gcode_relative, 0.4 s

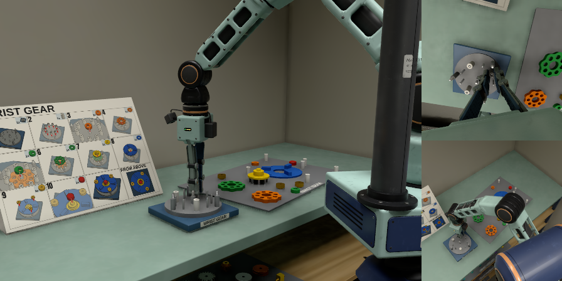R 353 400 62, 0 0 -100, 88 -47 0, 13. Base. Camera -691 492 386, 97 -12 -19, -12 -99 0

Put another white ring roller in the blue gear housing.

G91 G1 X0.0 Y0.0 Z0.0 A0.0 B0.0 C0.0 S28.0
